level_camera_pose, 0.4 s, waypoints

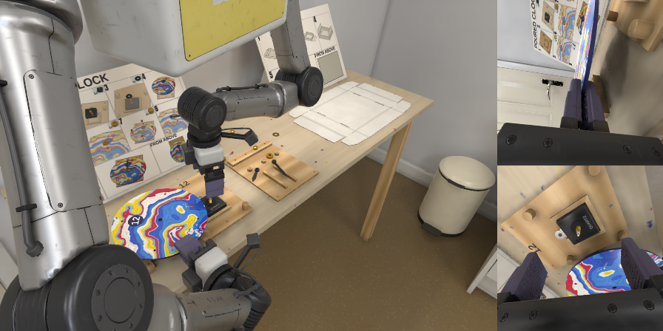R -86 514 595, 0 100 0, 38 0 -92, 94. L -118 560 438, -68 0 73, 0 100 0, 4. Base. Camera 624, 1 63 78, 100 -1 0
R479629399500600500538500408094 L471640359432500573500600500004 B500500500

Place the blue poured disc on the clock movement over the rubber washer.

R479628399500600500538500407094 L487639374431500573500600500000
